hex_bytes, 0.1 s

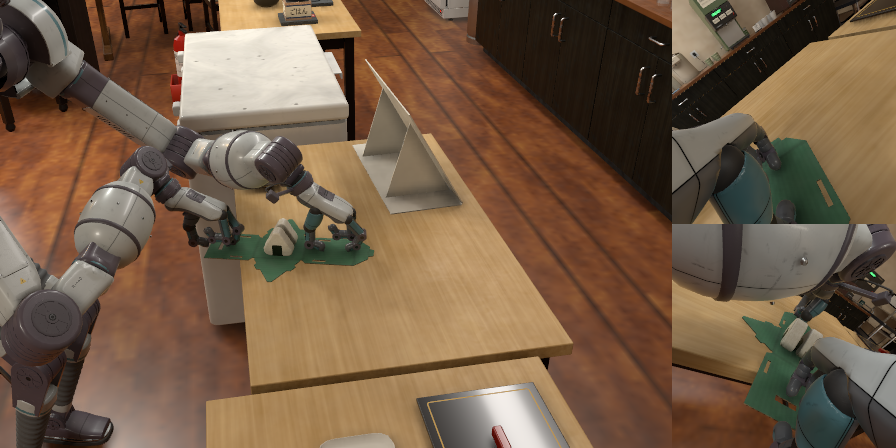R -305 915 1406, 12 99 -3, 97 -12 -20, 21, tips 24 29 133, 25 87 135, 8 54 93. L -25 913 1378, 4 100 -1, -99 4 12, 27, tips 24 -26 133, 25 -91 135, 8 -54 93. Base. Camera 1674, -1 52 85, 100 3 0

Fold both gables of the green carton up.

7FB821803800800800D21800800800800800800800800800800800800800800800C5F800800800800800800800800800800800800
